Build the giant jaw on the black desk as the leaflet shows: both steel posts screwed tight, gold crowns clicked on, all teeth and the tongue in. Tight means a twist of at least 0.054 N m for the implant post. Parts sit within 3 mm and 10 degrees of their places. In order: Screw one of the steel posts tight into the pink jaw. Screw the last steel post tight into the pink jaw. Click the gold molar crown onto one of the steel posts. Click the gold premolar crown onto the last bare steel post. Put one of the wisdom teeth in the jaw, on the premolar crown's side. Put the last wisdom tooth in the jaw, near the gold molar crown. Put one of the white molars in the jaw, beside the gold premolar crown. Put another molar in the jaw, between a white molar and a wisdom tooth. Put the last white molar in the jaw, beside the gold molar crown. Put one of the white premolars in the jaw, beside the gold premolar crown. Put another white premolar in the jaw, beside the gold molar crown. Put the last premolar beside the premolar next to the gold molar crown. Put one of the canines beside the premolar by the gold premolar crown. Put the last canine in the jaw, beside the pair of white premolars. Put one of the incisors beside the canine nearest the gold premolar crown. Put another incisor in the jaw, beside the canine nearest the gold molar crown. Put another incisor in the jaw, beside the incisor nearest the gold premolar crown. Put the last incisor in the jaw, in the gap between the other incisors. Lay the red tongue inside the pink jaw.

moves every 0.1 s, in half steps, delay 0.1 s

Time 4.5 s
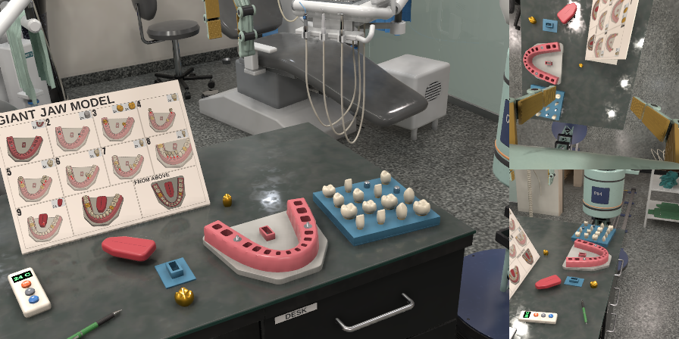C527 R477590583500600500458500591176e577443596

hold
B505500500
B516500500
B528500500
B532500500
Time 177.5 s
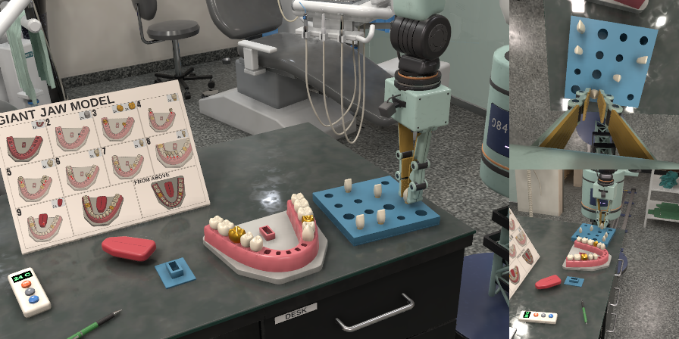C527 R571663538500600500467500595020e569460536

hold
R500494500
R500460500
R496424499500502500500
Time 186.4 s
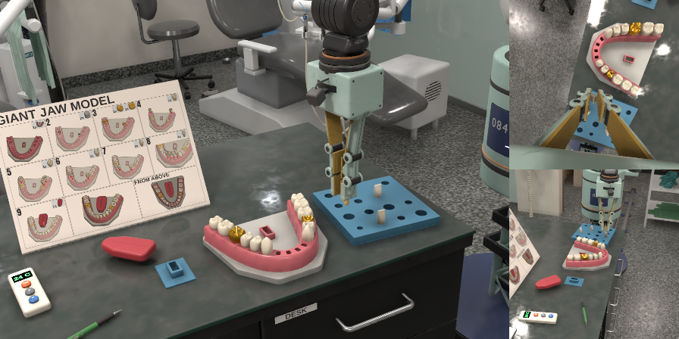C527 R529641505500600500442500582016e576453539

R411508432499454502500
R418520436497456503500
R438540454497466503500
R469558477496482505500
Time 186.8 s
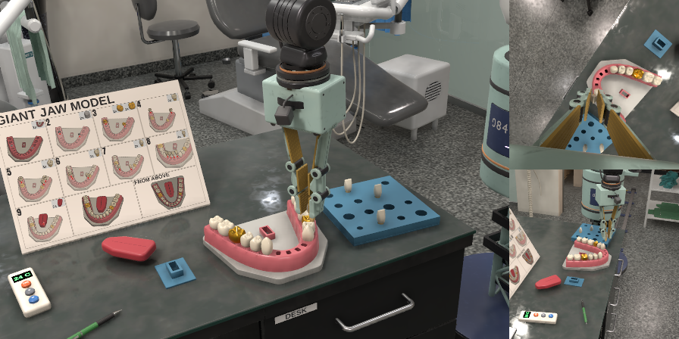C527 R511642492502600502420501560016e569462534

R491556493496494505500
R500534500
R501512502
hold
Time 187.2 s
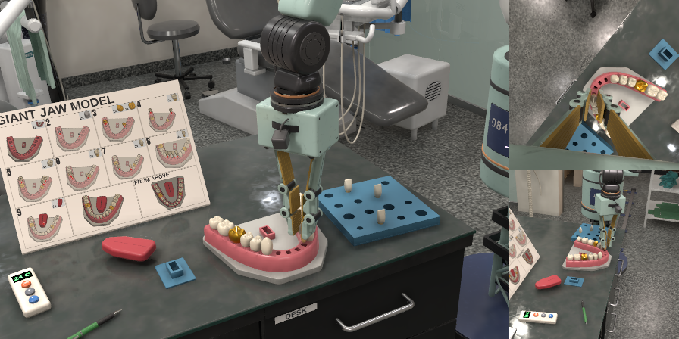C527 R509651491500600500417500556016e564470530

R500502500
hold
hold
R500502500
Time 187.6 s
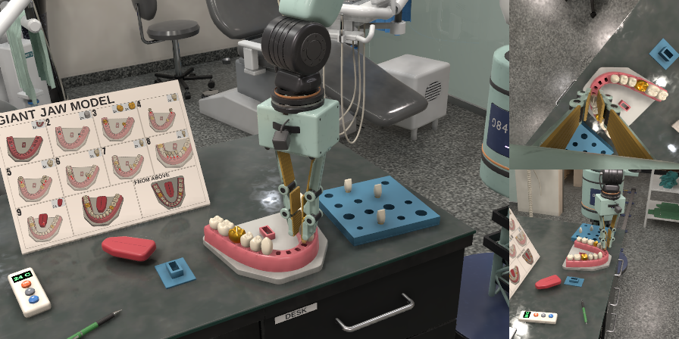C527 R509652491500600500417500556016e564470530

R498504499
R498508499
R500512500
R500512500
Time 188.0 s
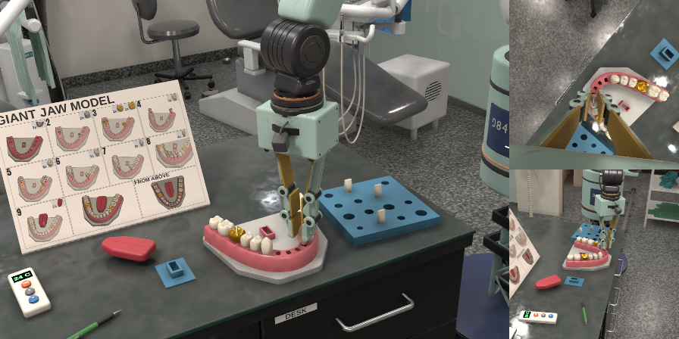C527 R509653491500600500417500556016e563471529

R500512500
R500510500
R500512500
R500512500
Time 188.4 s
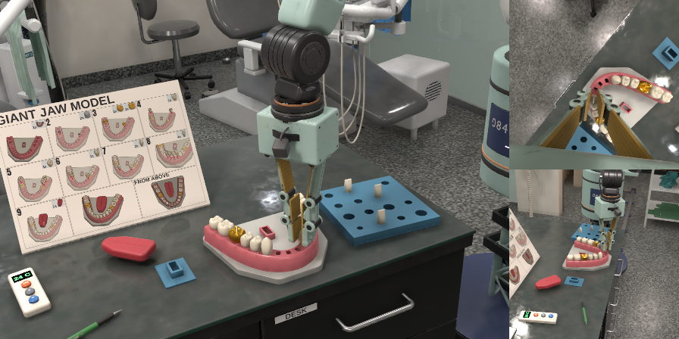C527 R509655490500600500417500556016e562472529

R500514500
R500512500
R499508502
hold
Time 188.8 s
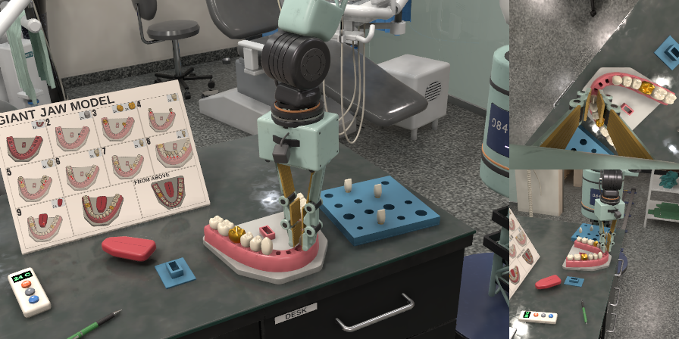C527 R509658490500600500417500556016e561474528

R500500500
hold
R500500500500502500514
R500500500500500500513
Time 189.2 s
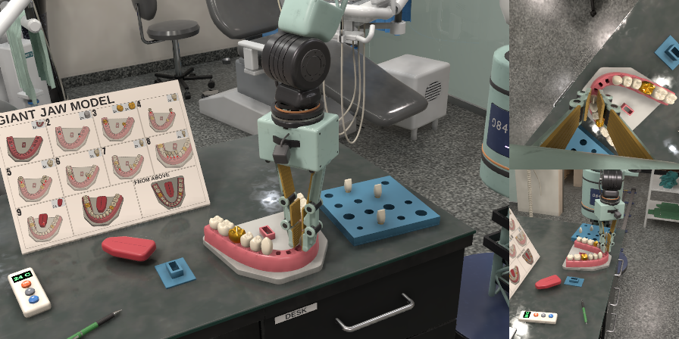C527 R509658491500600500417500556016e561474528

R500500500500500500500
hold
hold
hold
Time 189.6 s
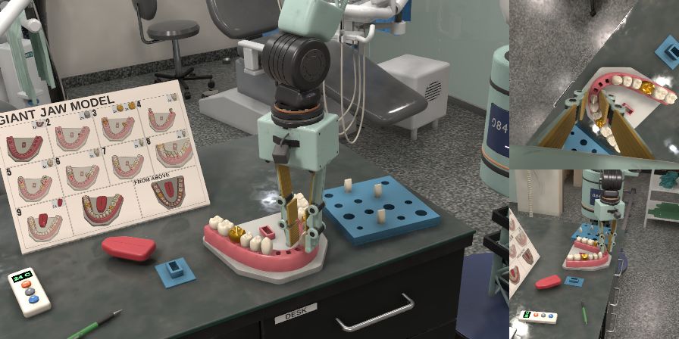C527 R509658491500600500417500556029e561474528

R500498500
R500472500
R501440502
R528436518500512500500
R560460538500526500500
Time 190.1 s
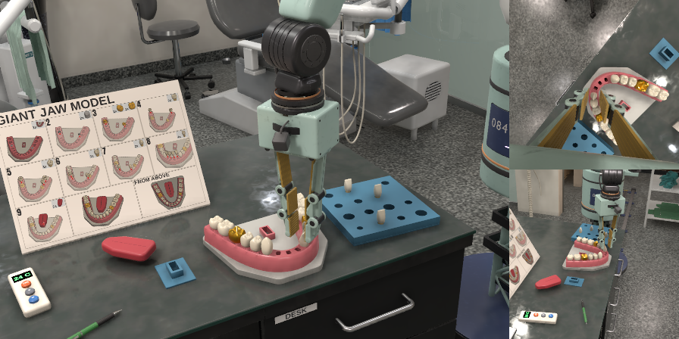C527 R509650491500600500418500557029e563470530

R585484553500534500500
R593492559501536498500
R595496560501536496500
R595500560503536497500
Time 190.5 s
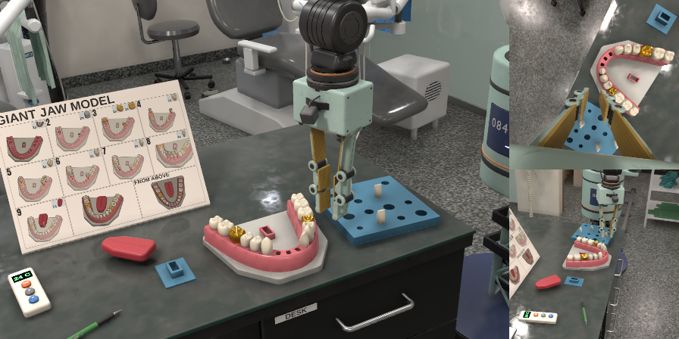C527 R527646502499600499433500575029e572459535

R597506560503536497500
R595512560503536497500
R581526552501536496500
R567538542501536496500
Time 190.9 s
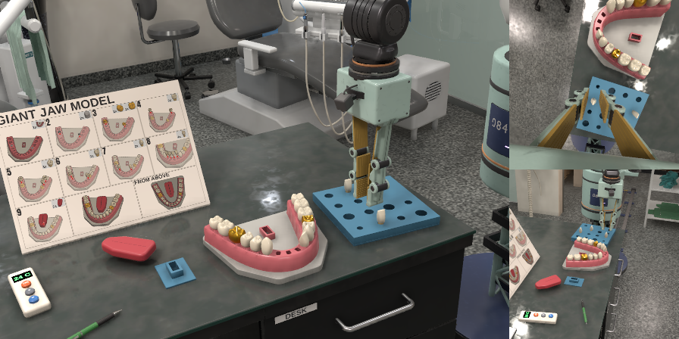C527 R546648514498600499455500589029e578452538

R541536526504524495500
R516520511504510495500
R501506502
R498504499501500498500
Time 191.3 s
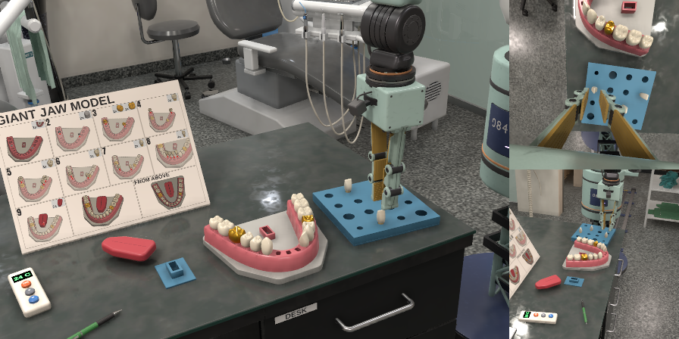C527 R553654518499600500469500595029e576454536

hold
R500500500
R500500500
R500524500
R500554500500498500500
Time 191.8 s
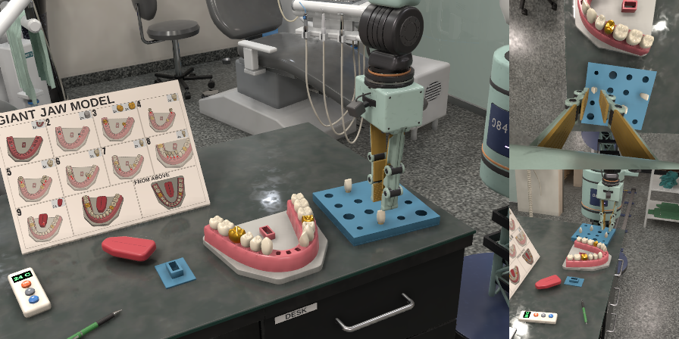C527 R553654518500600500468500595029e576455536

R500554500
R502528501
R502506501
hold
